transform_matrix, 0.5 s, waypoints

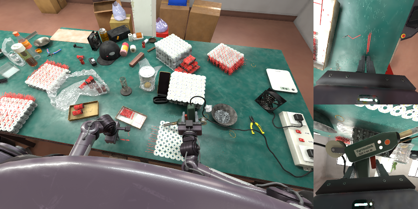R 506 -86 895, 97 3 -23, -9 96 -26, 54. L 336 301 762, 1 1 -100, -99 -12 -1, 5. Base. Head 12 58. Camera 120 16 1567, 52 11 -85, 21 -98 0
right matrix: -0.214 -0.090 0.973 0.506 -0.275 0.961 0.028 -0.086 -0.937 -0.262 -0.231 0.895; gripper: 0.054
left matrix: 0.118 -0.993 0.005 0.336 -0.993 -0.118 0.015 0.301 -0.014 -0.007 -1.000 0.762; gripper: 0.005
base: 0.000 0.000 0.000
head: 0.210 1.011

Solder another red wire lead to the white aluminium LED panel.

right matrix: -0.209 -0.094 0.973 0.507 -0.277 0.960 0.033 -0.086 -0.938 -0.263 -0.227 0.896; gripper: 0.045
left matrix: 0.088 -0.996 0.004 0.329 -0.996 -0.088 0.005 0.300 -0.005 -0.005 -1.000 0.769; gripper: 0.007
base: 0.000 0.000 0.001
head: 0.208 1.010
